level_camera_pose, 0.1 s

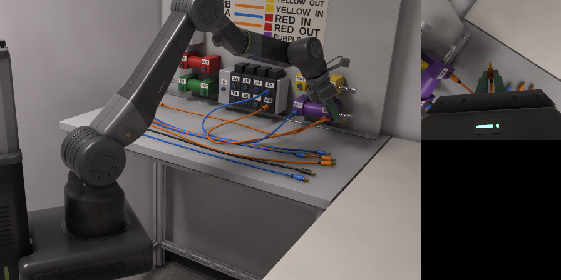R 391 465 1441, 50 87 6, 12 0 -99, 12. Base. Camera 565, 1 36 93, 100 -4 0
R598616610550587506512500401012 B500500500

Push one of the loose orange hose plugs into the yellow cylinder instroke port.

R595613612548587514528500404000
